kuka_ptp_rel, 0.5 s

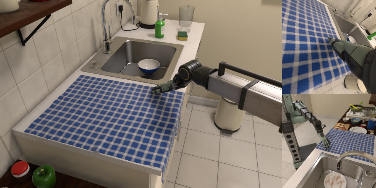R joints 78 85 108 108 -2 -52 4, 204 -691 909, -1 8 -100, 15 -99 -8, 29, tips 56 104 74, 27 143 96, 4 153 102, -18 145 97. Torso joints 669. Camera 680 -18 1564, -36 -72 -60, -89 45 0

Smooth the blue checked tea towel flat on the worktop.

PTP_REL {A1 -3.10, A2 3.09, A3 12.4, A4 12.4, A5 -0.55, A6 -2.88, A7 0.88}
GRIP(29.4)
SET_middle({middle_x 1.1, middle_y 4.0, middle_z -3.8})
